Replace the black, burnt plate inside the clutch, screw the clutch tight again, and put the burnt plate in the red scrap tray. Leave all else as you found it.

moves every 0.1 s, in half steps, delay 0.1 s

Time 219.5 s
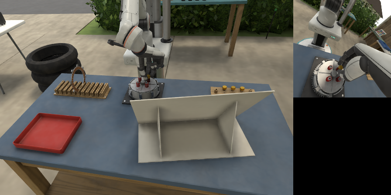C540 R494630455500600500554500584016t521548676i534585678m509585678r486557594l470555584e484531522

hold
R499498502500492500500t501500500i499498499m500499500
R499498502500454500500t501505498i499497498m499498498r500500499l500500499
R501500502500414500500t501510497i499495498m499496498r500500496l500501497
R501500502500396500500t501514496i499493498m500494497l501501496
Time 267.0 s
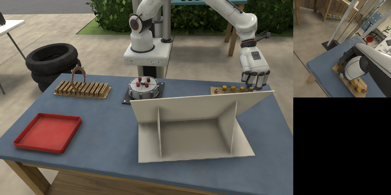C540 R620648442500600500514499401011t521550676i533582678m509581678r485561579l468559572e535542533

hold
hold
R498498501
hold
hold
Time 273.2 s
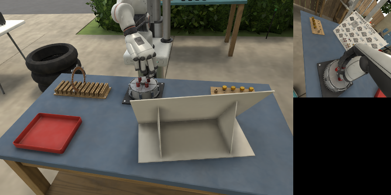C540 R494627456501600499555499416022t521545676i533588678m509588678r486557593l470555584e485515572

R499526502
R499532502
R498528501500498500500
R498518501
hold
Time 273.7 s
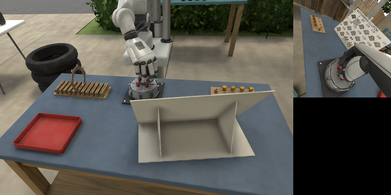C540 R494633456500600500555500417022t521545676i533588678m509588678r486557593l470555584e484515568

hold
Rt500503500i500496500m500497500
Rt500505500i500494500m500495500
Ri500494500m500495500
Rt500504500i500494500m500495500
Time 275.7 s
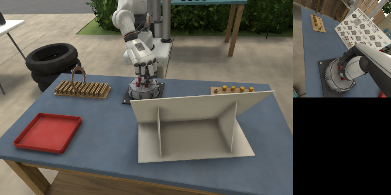C540 R494634456500600500556499417008t521551676i534580678m509581677r486559581l469559573e484515568

R499480502
R499478502
R499478502
R499478502
R499480502
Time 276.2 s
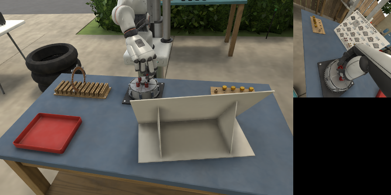C540 R494629456500600499556499417008t521551676i534580678m509581677r486560580l469560572e485515571

R506474500
R516470501502498501500
R543476503502496501500
R568490502500494500500
R587502502500492500500
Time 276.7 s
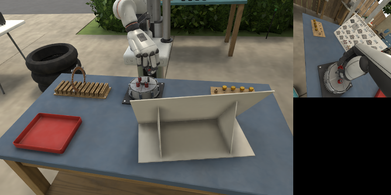C540 R499623456500600500557500418008t521551676i534580678m509581677r486560580l469560572e485515574

R597508503500490500500t503509498r500501499
R603514504498490499500t503510497i498494498
R601520504499490498500t503511497i498493498m499496499
R601526504499490498500t502511497
R601528504499490498500
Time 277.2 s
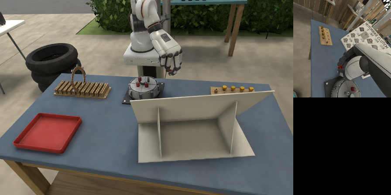C540 R525626456499600500563501423008t521552676i534580678m509581677r486561579l469560572e485515569

R601528506499490498500m500496498
R599528503499490496500
R595532504499492496500
R589538502497492497500
R566548503497494497500
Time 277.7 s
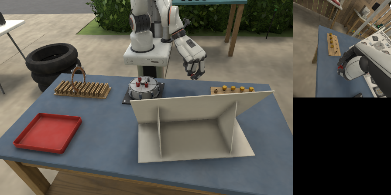C540 R552634456499600501570502429007t521552676i534580678m509580677r486561579l469560572e491517557

R537554503499496496500
R514550502499498496500
R502538501
R498520501
Rt502508498i499493498m500497499
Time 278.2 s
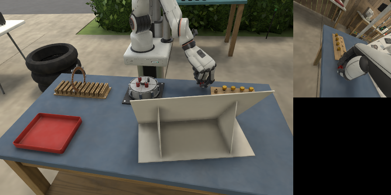C540 R562648456499600500573501431007t521552676i534580678m509580677r486561579l469560572e498520547

Rt501506498i499494498m500498499
hold
hold
R498502501t502508498i499495498
R498504501
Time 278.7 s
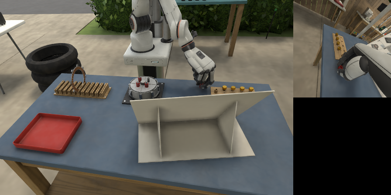C540 R562648456500600500573500431008t521551676i534579678m509580677r486561579l469560572e498520547

R498506499
R498506499
R498506501
R498504501
R499498502
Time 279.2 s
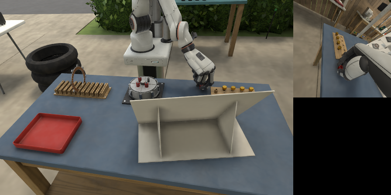C540 R562650456500600500573500431008t521551676i534579678m509581677r486561579l469560572e498520546

hold
hold
R498498501
hold
hold
Rt501505499i499497499m500499500
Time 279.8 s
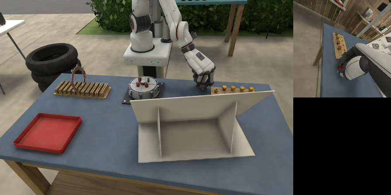C540 R562650456500600500573500431008t521551676i534579678m509581677r486561579l469560572e498520546

Rt500501500i500499500
Rt500499500i500501500m500501500
Rt500499500i500501500m500502500
Rt500498500i500502500m500502500
Rt500498500i500503500m500503500
Rt500495500i500507500m500505500r500499502l500499502
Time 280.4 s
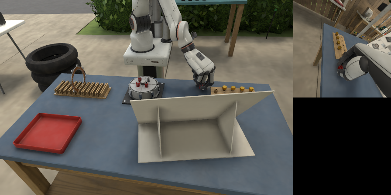C540 R562650456500600500573500431012t520549676i534581678m509583678r486561579l469560572e498520546

Rt501497500r500495505l501496504
Ri499504500r500497508l500498506
Rr500499505l501497505
R498494501r500500503l501499507
R498482501r500500503l501499506
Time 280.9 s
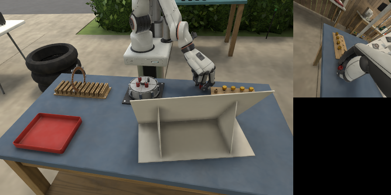C540 R562650456500600500573500431022t521545676i534588678m509588678r486557587l469556578e498520546

R499470502m500501500l501501504
R499464502r500500503l501500502
R498466501r500500503
R498480501r500500503
Rr500500503
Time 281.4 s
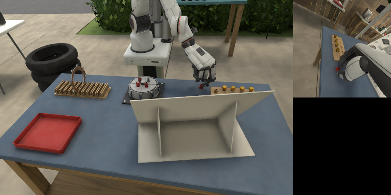C540 R562642456500600499573499431022t521545676i533588678m509588678r486557592l470555585e496519551

hold
hold
R489486501
R478472497500502500500
R457468495500504500500
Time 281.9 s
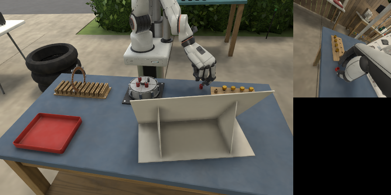C540 R561641456500600500573500431022t521545676i533588678m509588678r486557594l470555585e495519551

R439474494500504500500
R421476491500506500500
R409474489500508500500
R403472489500510500500
R401472489501510502500
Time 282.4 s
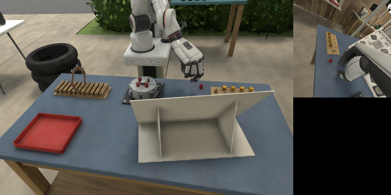C540 R544634454501600499569499428022t521545676i533588678m509589678r486557594l470555585e489516559

R401474489501508502500
R401474489501508502500
R403474489501508502500
R402474487501508502500
R402478487501508502500
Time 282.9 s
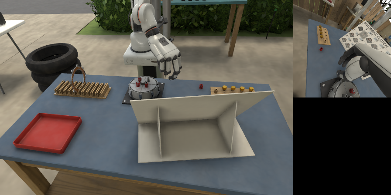C540 R518627451501600499563499422022t521545676i533588678m509589678r486557594l470555585e485516566

R399482488501508502500
R399488488501508502500
R404492487501508502500
R416500489501506502500
R431506492
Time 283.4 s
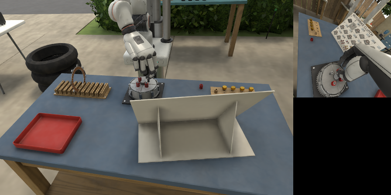C540 R491622448501600499557499418022t521545676i533588678m509589678r486557594l470555585e484516566

R457516495
R480524498
R494518500
hold
hold
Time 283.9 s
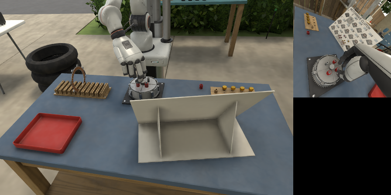C540 R481626447501600500556500417022t521545676i533588678m509589678r486557594l470555585e482516561

hold
R499500502
hold
R501500502
hold
hold
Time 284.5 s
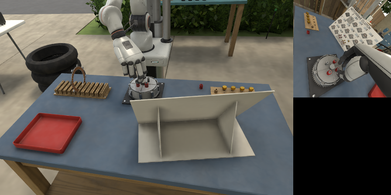C540 R481627447500600500556500417022t521545676i533588678m509589678r486557594l470555585e482516561

hold
R498514501
R498528501
R497534503
R497528503
R499518504
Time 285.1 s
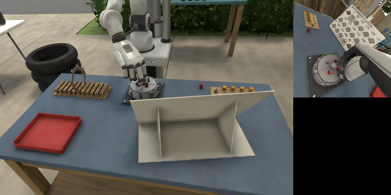C540 R481632447500600500556500417022t521545676i533588678m509589678r486557594l470555585e481516559

hold
hold
Rt500502500i500497500m500498500
Rt500504500i500494500m500495500
Rt500504500
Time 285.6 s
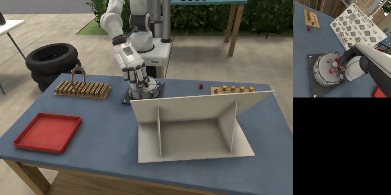C540 R481634447500600500556500417021t521546676i533588678m509588678r486557594l470555585e481517558

Rt500504500i500494500m500495500
Rt500504500i500494500m500495500
Rt500499500i500499499m500495500
Rt500503499i499497499m500499499r500500499
R499500502t501509497i499495498m500498498r500501496l500501497
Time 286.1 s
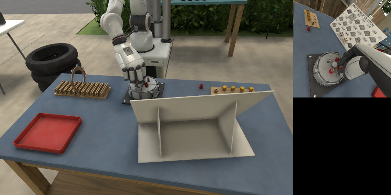C540 R481634447500600500556500417011t521549677i534581679m509581679r486557594l470555585e481517558

Rt501510497r500500496l501500496
Rr500500496l501501496
Rt501507498m500497498r500500496l501501496
Rr500500496
Rt501508498i499495498r500501496l500501497
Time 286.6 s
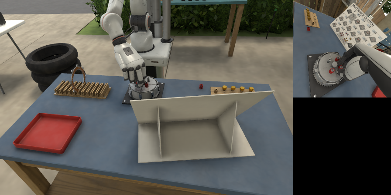C540 R481634447500600500556500417010t522551676i534581678m509582678r486557588l470556580e481517558

Rr499501496l500501497
Rr499501496l500501497
Ri499494498m500496499r500501496l500501497
R499496502t501509498r500501497l500501497
R501492502r500502498l500501498
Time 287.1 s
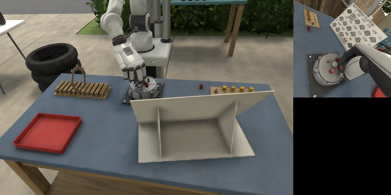C540 R481634447500600500556500417010t522551676i534581678m509582677r486558582l469558574e481517558

R501484502t501509497i498494498
R499480502r499502499
R500478500t501509497
R500480500
R499478502
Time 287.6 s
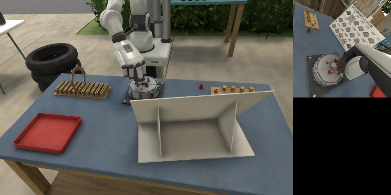C540 R481630447500600500556500417009t522551676i534581678m509582678r486561580l469559572e481516560

R499478502
R506472502
R518470501
R542478500500498500500
R565490499500494500500
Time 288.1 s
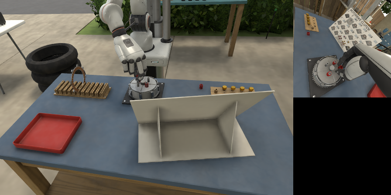C540 R483624447500600500556500417009t522551676i534581678m509582678r485561580l469559572e483516563

R587500497500492500500
R599506499500492500500
R601512499500492500500t501510497m499495498
R602516500499492498500i499493498
R601520499499492498500
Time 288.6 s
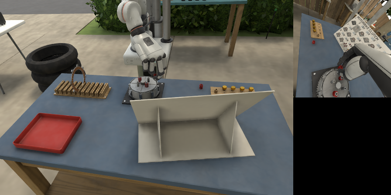C540 R506624446499600500561501421009t522551676i534581678m509582678r485561580l469559572e485516562

R602522500499490498500
R601522499499490498500
R601522499499492498500
R599522499499492498500
R599524499497492497500
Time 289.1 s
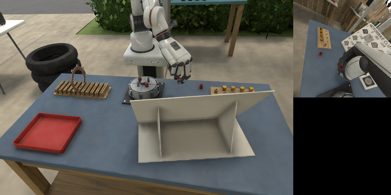C540 R534630445499600501567502426008t522551676i534579678m508581678r485561580l469559572e489517554

R599528499497492497500
R588532500499492498500
R561542500
R534552500499498496500
R514552502
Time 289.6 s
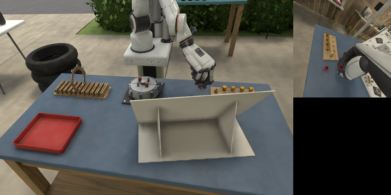C540 R558639444498600501572502431008t522551676i534579678m508581678r485561580l469559572e497521544

R502538501
R498520501t501511497m500494497
hold
R498498501498500499500
hold
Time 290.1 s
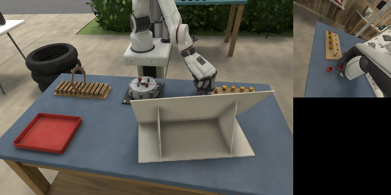C540 R560648443500600500573500431008t522551676i534580678m508581677r485561580l469559572e499523539

R498498501
R498500501
R499504502
R499506502
R499506504
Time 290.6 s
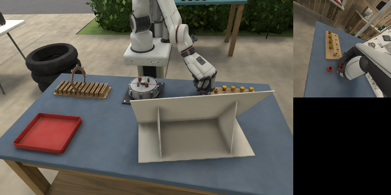C540 R560649443500600500573500431008t522551676i534580678m508581677r485561580l469559572e499523539

R499504504
R499504502
R498498501
hold
hold
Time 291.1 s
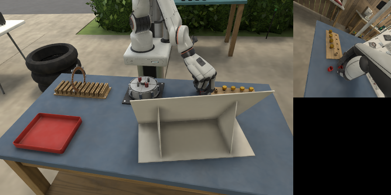C540 R560650443500600500573500431008t522551676i534579678m508581677r485561580l469559572e500523538

R499498502
hold
hold
Rt500506498i499497499m500497499
Rt500501500i500499500m500499500
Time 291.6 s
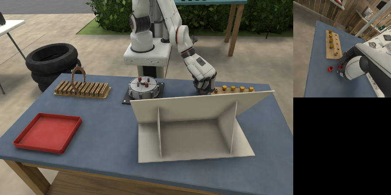C540 R560650444500600500573500431008t522551676i534579678m508581677r485561580l469559572e500523538

Rt500499500i500501500m500501500
Rt500499500i500502500m500502500
Rt500498500i500502500m500502500
Rt500498500i500503500m500502500
Rt500496500i500504500m500504500
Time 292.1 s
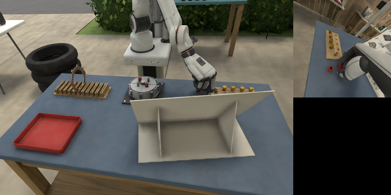C540 R560650444500600500573500431013t522549676i534582678m508584677r485561580l469559572e500523538

Rt500498500i500506500m500503500r500499502l501498503
Rt500498500m500502500r501495505l501497504
Rm501501500r500498508l501498508
R498492501i499501500r500499505l501499507
R498480501r500500503
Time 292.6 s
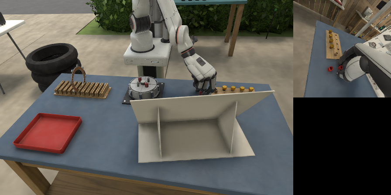C540 R560650444500600500573500431021t522545676i534588678m509587677r486557587l469556579e500523538

R498468501m500501500r500500503l501499503
R499464502r500500503l500500502
R499468502r500500503l500500502
Rr500500503
R498494501r500500503
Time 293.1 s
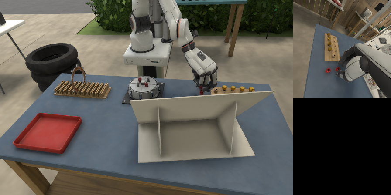C540 R560642443500600499573500431022t522545676i533588678m509588677r486557591l469556584e498522542

hold
hold
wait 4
R488484505500506500500
R475470505500514500500
R464468508498524499500
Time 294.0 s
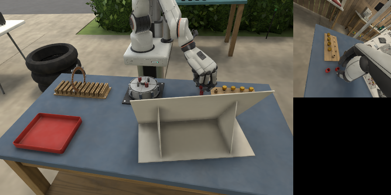C540 R559641444500600500571500430022t522545676i533588678m509588677r486557594l470556584e497521543

R455478509500532500500
R451484510500536500500
R451484508499536502500
R451484510499534502500
R451484510499534502500
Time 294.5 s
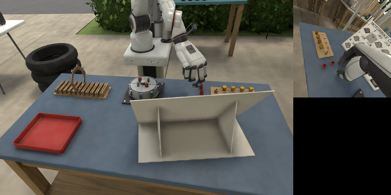C540 R548635446501600500549499413022t522545676i533588678m509588677r486557594l470556584e493518554

R451484508499534504500
R449484510501538504500
R443482510501542504500
R438480510499544504500
R434478511499548504500
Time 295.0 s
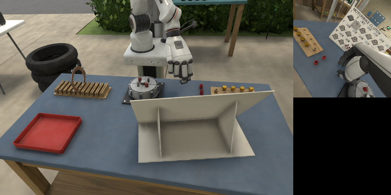C540 R535632449501600500516500401022t522545676i533588678m509588677r486557594l470556584e489516563

R421474513501558502500
R404470514501570504500
R394472518501574504500
R392476519501578504500
R394482518501576504500
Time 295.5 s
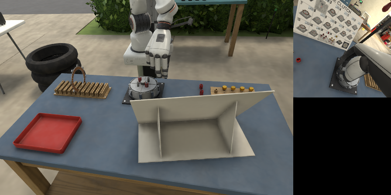C540 R509624454502600499453500412022t522545676i533588678m509588677r486557594l470556584e485515573

R399490517501570504500
R412498515503552505500
R423506512503534505500
R450518508503516505500
R475526505
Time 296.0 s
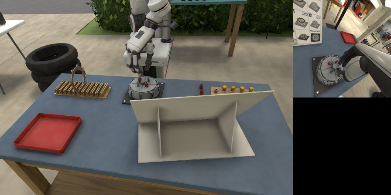C540 R487623458501600499418501443022t522545676i533588678m509588677r486557594l470556584e485515572

R493516504
R497504503499500502500
hold
hold
R500514500
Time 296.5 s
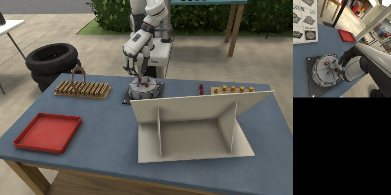C540 R484626458500600499417500445022t522545676i533588678m509588677r486557594l470556584e485515570

R499530502
R499536502
R499530502
R499516502
R499506502
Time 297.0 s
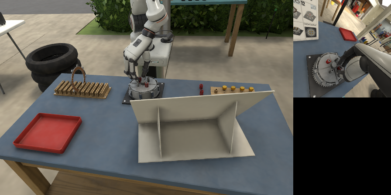C540 R484633458500600500417500445022t522545676i533588678m509588677r486557594l470556584e486515567

hold
Rt500502500i500497500m500498500
Rt500504500i500495500m500496500
Ri500495500m500496500
Rt500504500i500495500m500496500
Rt499503500i500495500m500496500
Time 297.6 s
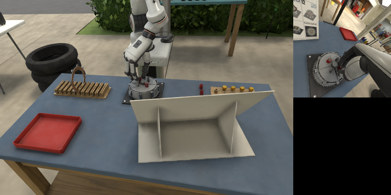C540 R484634458500600500417500445015t522549676i533584678m509585678r486557594l470556584e487516566

Rt500499500i500499499m500496500
Rt500502499i500498499m500500499
Rt501507498i499496499m500499499r500500498l501500498
Rt501510498i499495499m500498499r500500496l501501496
Rt501508498m500497499r500500496
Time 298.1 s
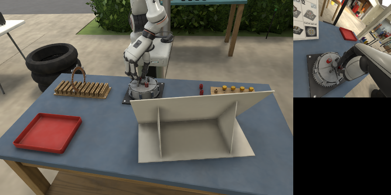C540 R484634458500600500417500445011t522550676i534581678m509583677r486557593l470556584e487516566

Rt501508498m500496498r500500496l501501496
Ri499495498r500500496l501501497
Rr500501496l500501497
Rr500501496l500500497
R500496500t501509498m499496499r500501496l500501497
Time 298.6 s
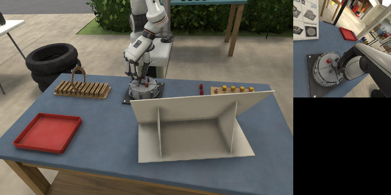C540 R484634458500600500417500445010t522551676i534581678m509582677r486557586l470558578e487516566

R500492500t501509497r499501496l500501497
R498484499i499495498r499501497l500501497
R498480499t501509497i499494498r499501497
R500478500m500496498r500502498
R499480502t501509497
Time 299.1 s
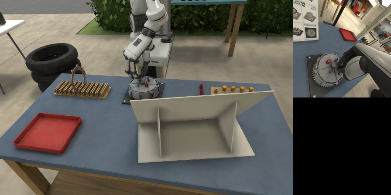C540 R484631458500600500417500445009t521551676i534581678m508582678r486559581l469559573e486515567

R499478502m500495498r500502499
R500478500t502509497
R505474497
R516472496t502510497
R540478487i498494498
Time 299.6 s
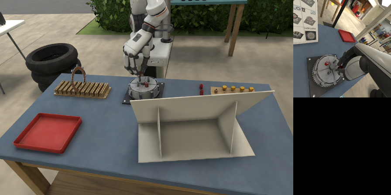C540 R485625458500600499417500445008t521552676i534580678m508581677r486561579l469559572e486515570

R561490479
R580502472
R591506469
R597512469
R597516469
